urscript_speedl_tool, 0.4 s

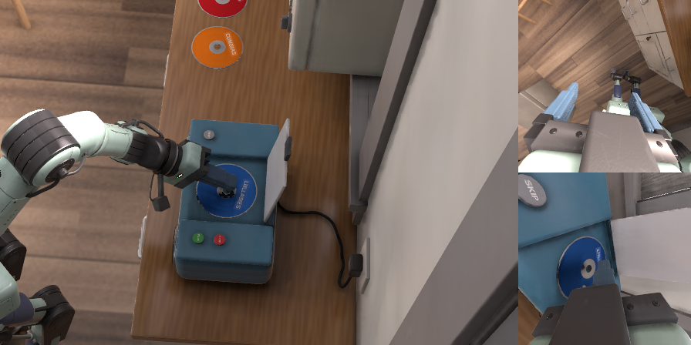R 0 1477 762, 83 56 -5, 55 -83 -3, 0. L -486 1236 1083, 0 100 0, 66 0 -75, 94. Camera 2348, 3 88 47, 100 -4 0

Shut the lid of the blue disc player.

speedl(in_tool([-0.001, 0.175, -0.068, 0.41, 0.00, 0.01]), a=5) # right
rq_move(255) # right
speedl(in_tool([0.000, 0.000, 0.000, 0.00, 0.00, 0.00]), a=5) # left
rq_move(0) # left
